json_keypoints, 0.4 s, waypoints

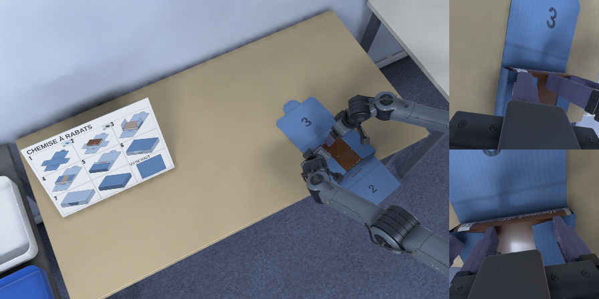R 591 -151 50, 11 4 -99, -21 -98 -6, 84. L 611 -39 52, 26 -60 -76, -17 -80 57, 0. Base. Camera 430 686 1520, 27 -33 -90, -77 -64 0
{"right": {"points": [577.0, -155.7, 169.5, 601.5, -100.8, 53.4, 579.5, -202.1, 47.2]}, "left": {"points": [580.5, 32.2, 143.3, 609.6, -47.3, 57.7, 613.1, -31.2, 46.3]}, "base": [0.0, 0.0, 0.000]}

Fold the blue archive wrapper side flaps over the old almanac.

{"right": {"points": [580.9, -127.8, 165.9, 605.1, -74.6, 48.9, 583.2, -175.9, 44.3]}, "left": {"points": [579.2, 32.3, 142.4, 608.3, -47.1, 56.6, 611.8, -31.0, 45.2]}, "base": [0.1, 0.1, 0.000]}
